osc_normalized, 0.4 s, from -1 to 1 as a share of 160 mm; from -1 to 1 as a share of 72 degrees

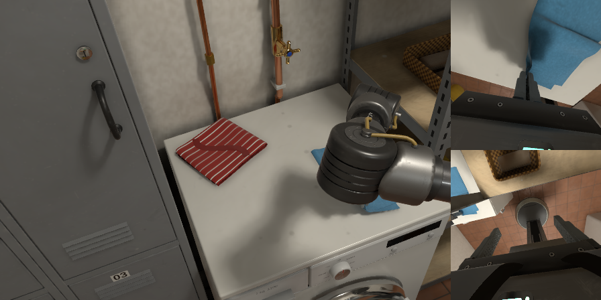R 386 12 370, 0 0 -100, 0 -100 0, 110. L 395 444 41, -9 -2 -100, 15 -99 1, 3. Camera -150 863 918, 69 -14 -71, -32 -94 -13

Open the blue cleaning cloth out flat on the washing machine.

[0.000, 0.000, 0.000, 0.000, 0.000, 0.000, -1.00, -0.042, 0.070, -0.091, 0.005, -0.054, -0.104, 1.00]
